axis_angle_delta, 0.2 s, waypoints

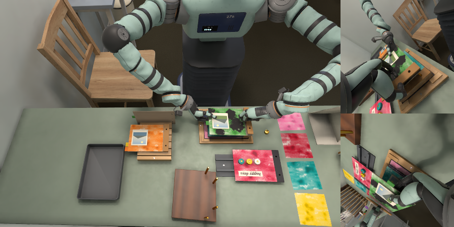R 512 -34 78, 28 95 9, 5 8 -100, 2, tips 13 31 104, 20 45 105, 6 45 105. L 524 100 80, -1 -7 -100, -1 100 -7, 9, tips 14 -23 91, 15 -53 92, 5 -37 55. Base. Camera 892 -164 883, -45 -6 -89, -2 100 -5

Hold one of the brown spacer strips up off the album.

right position: 0.0 0.0 0.1; gripper: 0.0; thumb: 0.1 1.5 -0.5; index: -0.2 -0.7 -0.3; middle: -0.1 -0.7 -0.4
left position: 0.0 0.0 0.1; rotation: -0.78 -0.62 0.13 0.7; gripper: 0.0; thumb: 0.0 -0.3 -0.1; index: 0.0 0.4 -0.1; middle: 0.0 0.0 0.0
base: 0.0 0.0 0.0
